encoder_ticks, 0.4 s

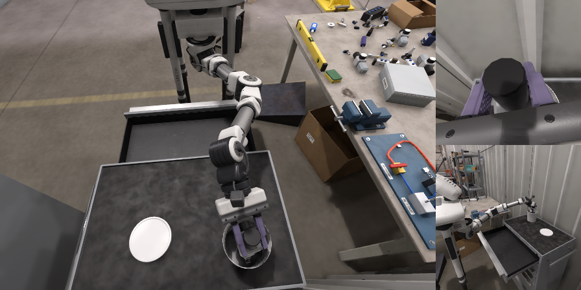R joints -32 99 75 57 130 60 137, 1073 80 305, 85 19 -50, 22 -98 -1, 40. Torso joints 617. Camera 1127 2 819, -55 4 -83, 9 100 -2
1688,3172,2902,2693,3522,2732,3603,40,617

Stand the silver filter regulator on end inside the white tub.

1692,3172,2899,2682,3512,2733,3612,30,617
